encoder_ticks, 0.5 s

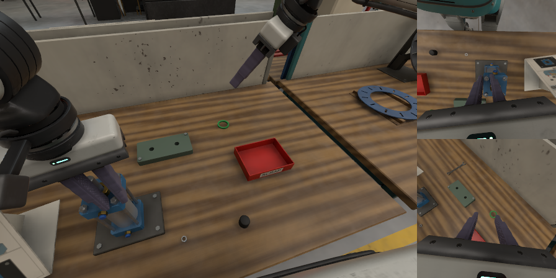R joints 114 51 -99 94 -73 68 -3, 566 -193 261, 35 35 -87, 71 -70 0, 50. L joints 97 40 -77 129 105 -100 -75, 313 131 188, 0 1 -100, -25 97 1, 21. Torso joints 372. Base. Camera 147 -16 500, 66 -14 -74, -20 -98 0
3341,2630,918,3114,1215,2825,2015,50,3148,2501,1169,3513,3242,908,1196,21,372,0,0,2048

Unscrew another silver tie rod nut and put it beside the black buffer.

3340,2630,917,3115,1215,2825,2015,50,3147,2502,1171,3517,3240,909,1190,0,372,0,0,2048
